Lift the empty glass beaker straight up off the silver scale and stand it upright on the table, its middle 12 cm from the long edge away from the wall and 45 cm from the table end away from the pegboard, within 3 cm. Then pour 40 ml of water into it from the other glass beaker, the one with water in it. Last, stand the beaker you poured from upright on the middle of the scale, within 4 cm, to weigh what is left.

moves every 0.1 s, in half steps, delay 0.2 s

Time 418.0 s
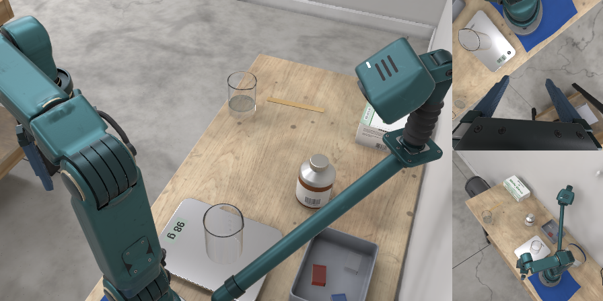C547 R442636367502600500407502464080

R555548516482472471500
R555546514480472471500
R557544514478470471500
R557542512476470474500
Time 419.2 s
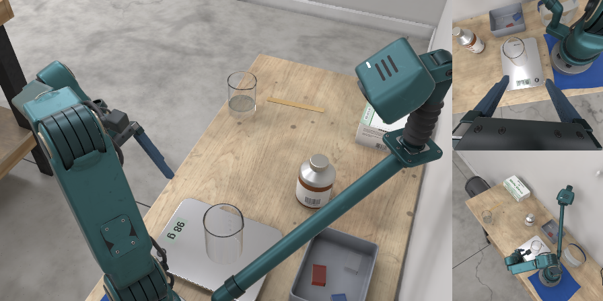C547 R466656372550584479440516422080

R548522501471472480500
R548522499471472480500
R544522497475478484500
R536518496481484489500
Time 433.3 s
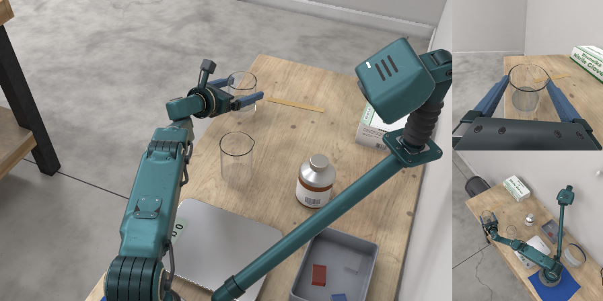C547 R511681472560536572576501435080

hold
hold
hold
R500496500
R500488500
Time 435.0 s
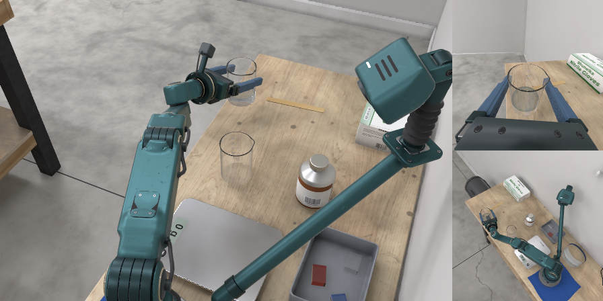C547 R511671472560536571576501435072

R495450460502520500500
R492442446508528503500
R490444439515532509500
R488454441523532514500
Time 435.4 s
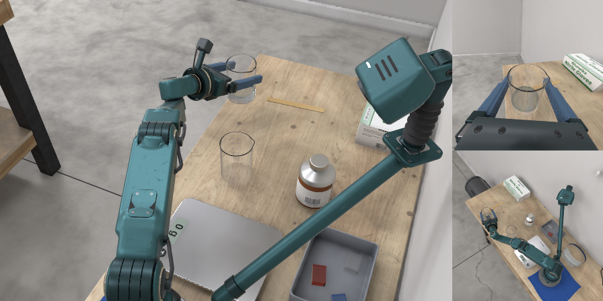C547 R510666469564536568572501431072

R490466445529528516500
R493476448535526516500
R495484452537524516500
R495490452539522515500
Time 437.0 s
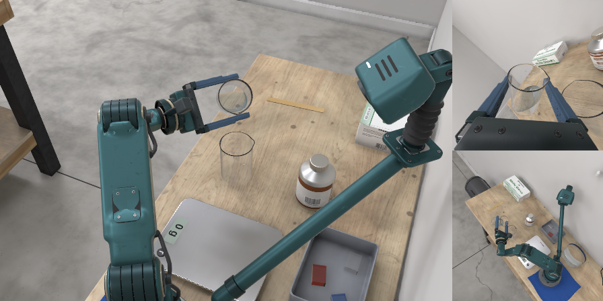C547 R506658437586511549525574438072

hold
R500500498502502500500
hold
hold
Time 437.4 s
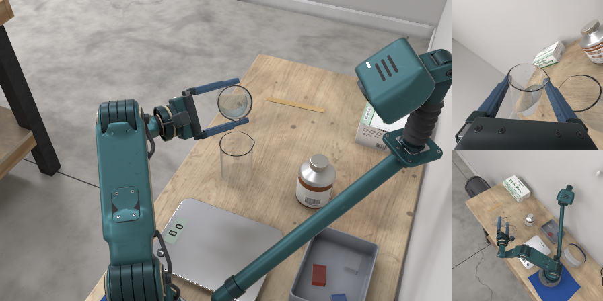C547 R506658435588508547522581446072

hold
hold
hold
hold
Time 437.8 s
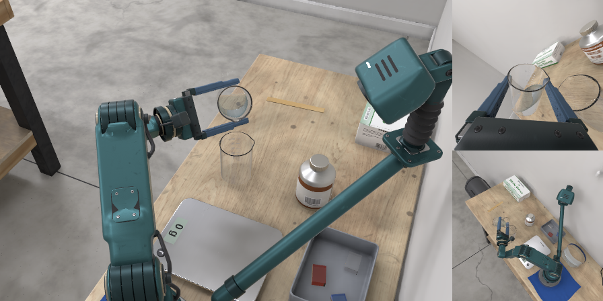C547 R506658435588507546522581446072

hold
hold
R500498500506500500500
R500498498512500501500
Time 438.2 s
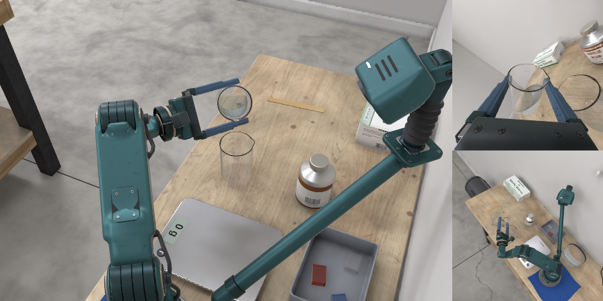C547 R506658435588507546522581446072

R500496496522500503500
R500496494528500502500
R499494492530500502500
R500496494526500502500
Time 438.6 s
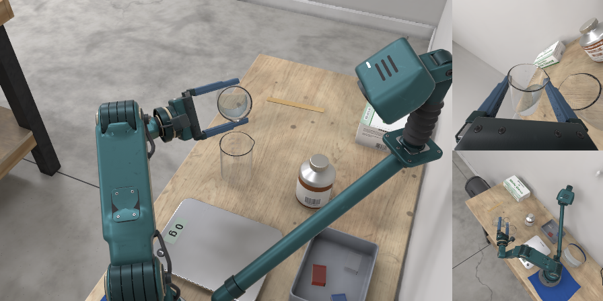C547 R506658435588505547521584451072

R500496496520500503500
R500496496516500501500
R500496496514500501500
R502496496512500501500
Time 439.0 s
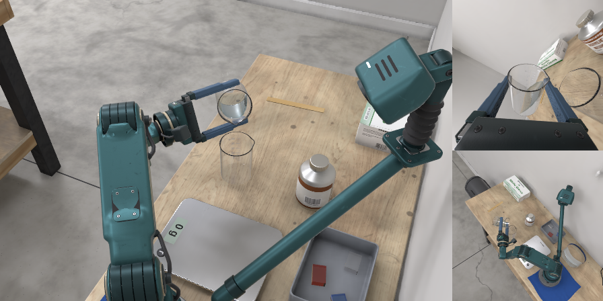C547 R505657434588499547520591464072

R502496496512500501500
R502496496512500501500
R500496496512500501500
R500498496512500501500
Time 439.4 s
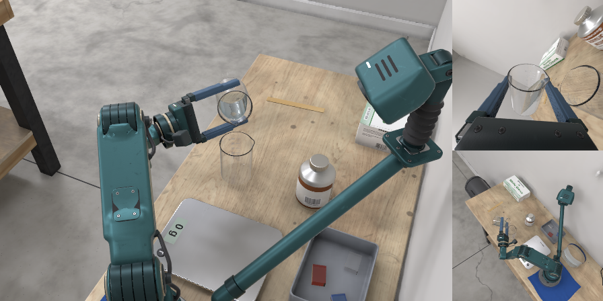C547 R506657433588497547519594471072

R500498498510500501500
R500498498510500501500
R500496498512500501500
R500496498512500501500
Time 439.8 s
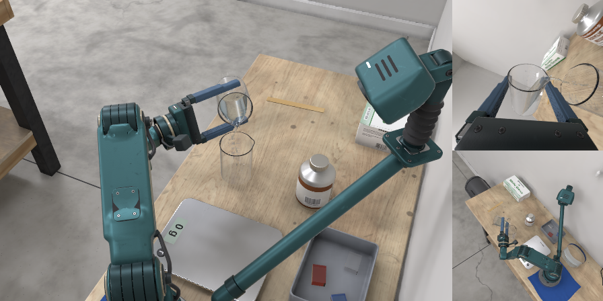C547 R506656433588494547519595477072

R500496498512500499500
R500496496510500499500
R500496496510500501500
R500498496510500501500
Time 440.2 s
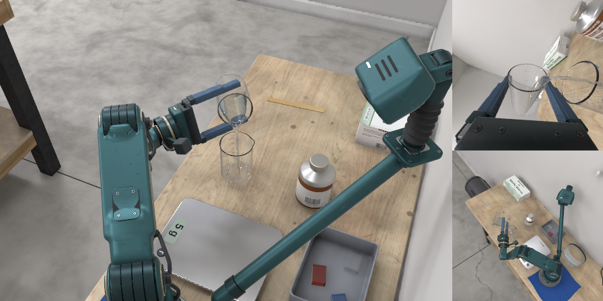C547 R506656433588492546518597483072

hold
hold
hold
hold
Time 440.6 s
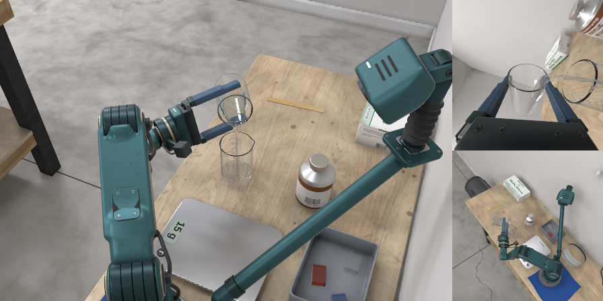C547 R505655432588490546518598488072

hold
hold
R500500502494500498500
R500502506486500499500
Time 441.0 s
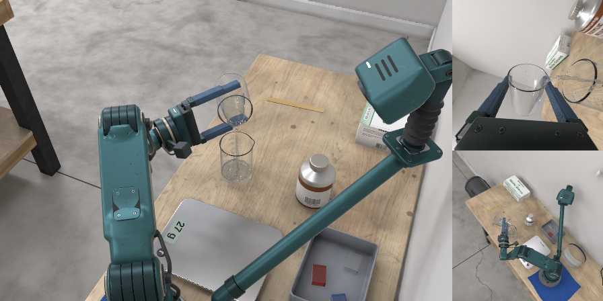C547 R505655432588489546518598489072

R501506508474500498500
R501510510464500496500
R499510510458500497500
R499510512454500497500
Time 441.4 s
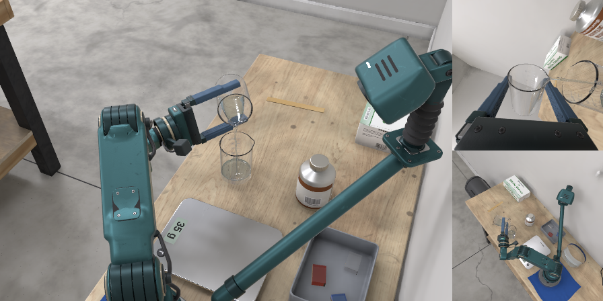C547 R505656433588492547518597482072

R499508512454500497500
R499506510454500495500
R494496502454502495500
R487484489454504497500
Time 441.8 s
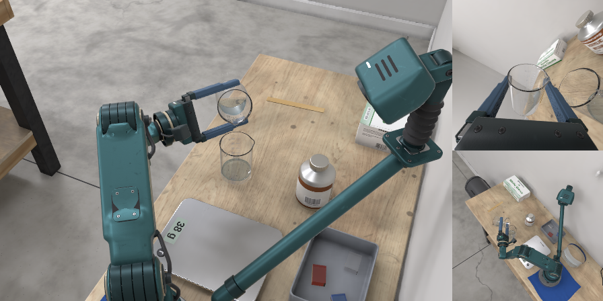C547 R506658434588502547520589458072

R480464465454508497500
R472450444454510497500
R469442422454512497500
R468440408454514499500
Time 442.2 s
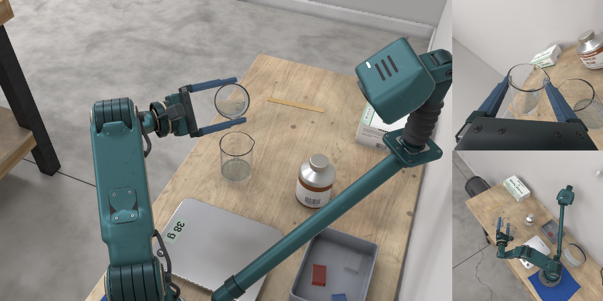C547 R504656432589512543521574436072

R471448394454516499500
R472456386454516501500
R478472381454516501500
R484484379454516501500
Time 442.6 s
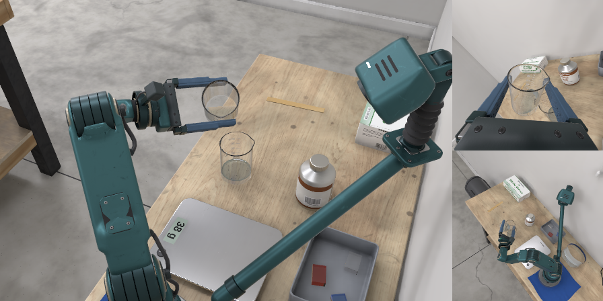C547 R499646418592521533517555418072

R490502382452518503500
R494516384454518503500
R500534388456520505500
R507552389458520505500
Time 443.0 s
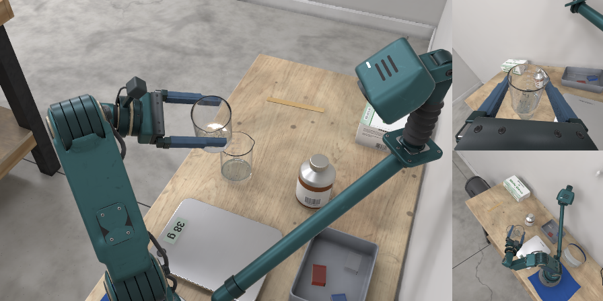C547 R496643399594529519509532406072

R515572395464522506500
R519588400472522506500
R524598414484524503500
R525600426492522503500
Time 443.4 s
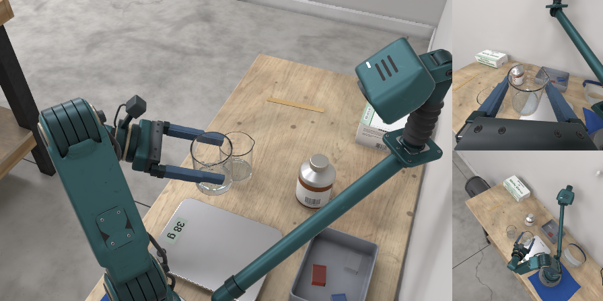C547 R496650381594534502499509400072

R520592447498520502500
R514580467500516502500
R507562484
R501548492
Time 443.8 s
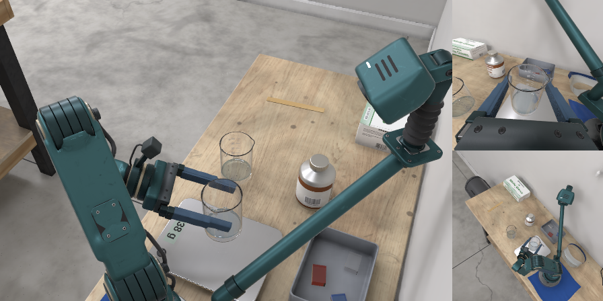C547 R500666368593535488487502401072

R500534496
R500524498
hold
R500506500498500500514
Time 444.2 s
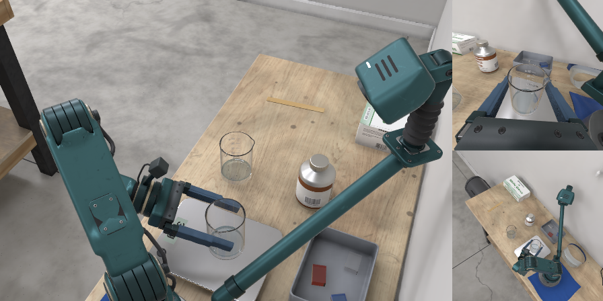C547 R501675366592535484483502402072

hold
hold
hold
hold
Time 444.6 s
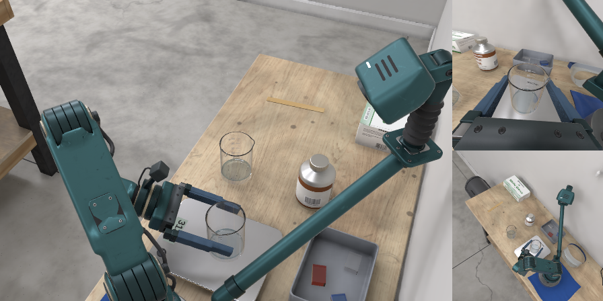C547 R501677366592535484483501402080

hold
R490496503
R480490505
R460484509
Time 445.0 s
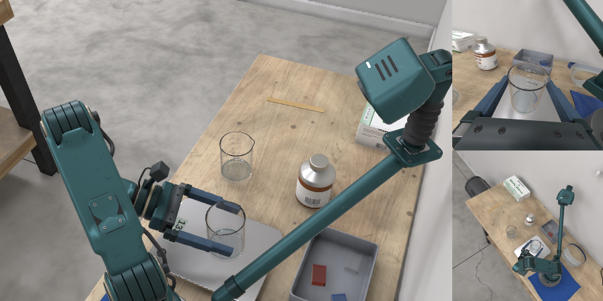C547 R501677366592535484483501402080

R447478512
R431472513
R425468511
R421462511
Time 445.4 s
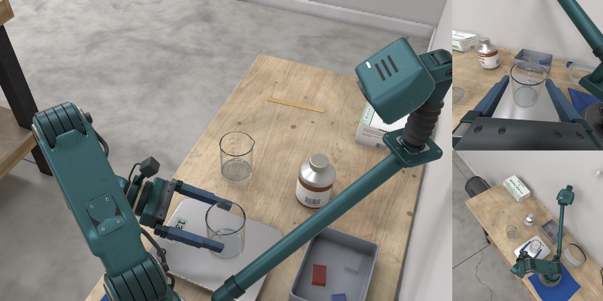C547 R496675367592535484483501402080

R425460511
R441464510
R458472507
R478484503
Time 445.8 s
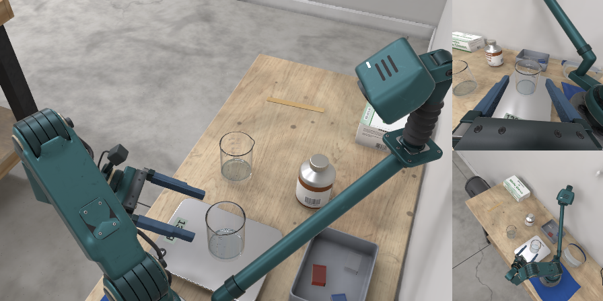C547 R483669369592536484483501401080

hold
hold
hold
hold
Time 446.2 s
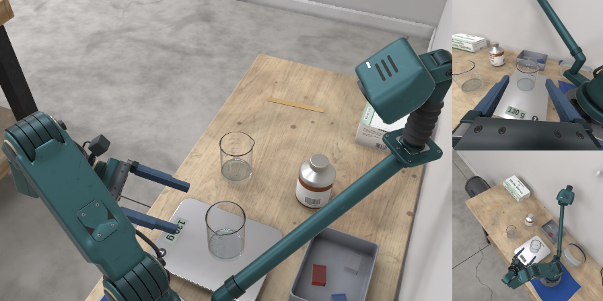C547 R478665370592535484483501402080

hold
hold
hold
hold
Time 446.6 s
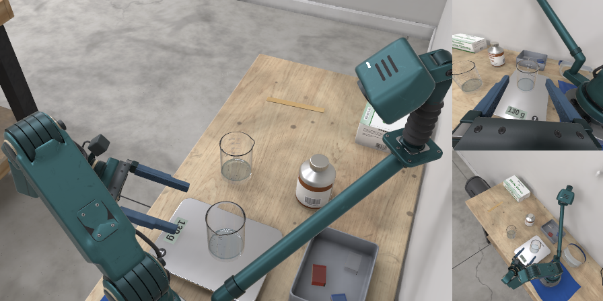C547 R478665370592535484483501402080

hold
hold
hold
hold
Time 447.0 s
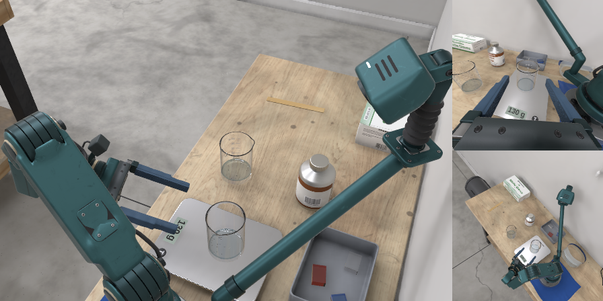C547 R478665370592535484483501402080

hold
hold
hold
hold
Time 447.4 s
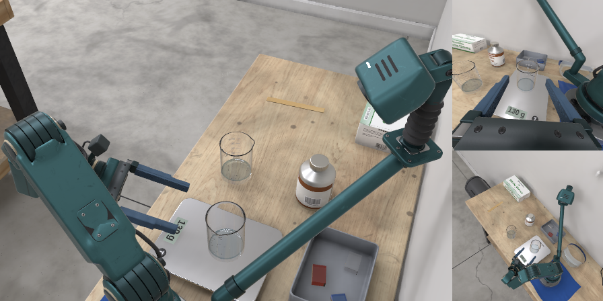C547 R478665370592535484483501402080

hold
hold
hold
hold
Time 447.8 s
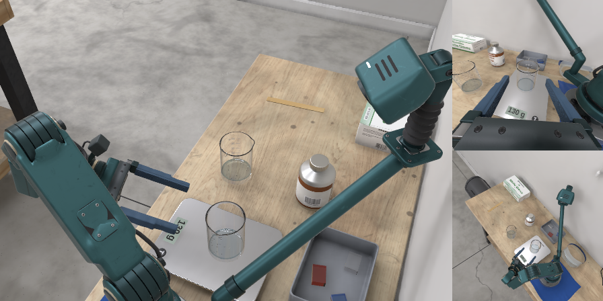C547 R478665370592535484483501402080

done
